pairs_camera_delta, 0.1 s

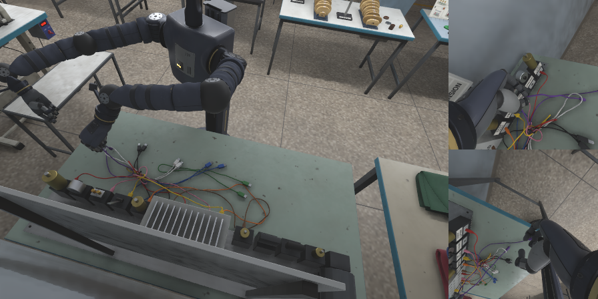R -718 -129 905, 82 56 8, -36 40 84, 10, tips 18 29 107, 18 65 108, 6 43 74, -10 41 66, -22 40 59. L -443 -12 766, -12 51 85, 72 -55 43, 0, tips 16 -39 123, 17 -54 124, 7 -45 63, -10 -43 56, -22 -42 51. Base. Camera 862, 5 -57 -82

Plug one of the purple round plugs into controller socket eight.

R: position x=+0 y=+0 z=+0 grip=+1 thumb thumb_x=+0 thumb_y=+0 thumb_z=-1 index index_x=+0 index_y=+1 index_z=+0 middle middle_x=+0 middle_y=+0 middle_z=+0 ring ring_x=+0 ring_y=+0 ring_z=+0 little little_x=+0 little_y=+0 little_z=+0 | L: position x=+2 y=-6 z=-12 rotation rx=+0.1 ry=-0.9 rz=-1.9 grip=+1 thumb thumb_x=+2 thumb_y=-23 thumb_z=-10 index index_x=+4 index_y=+21 index_z=-10 middle middle_x=+0 middle_y=+0 middle_z=+0 ring ring_x=+0 ring_y=+0 ring_z=+0 little little_x=+0 little_y=+0 little_z=+0 | base forward=+0 left=+0 turn_left=+0.0
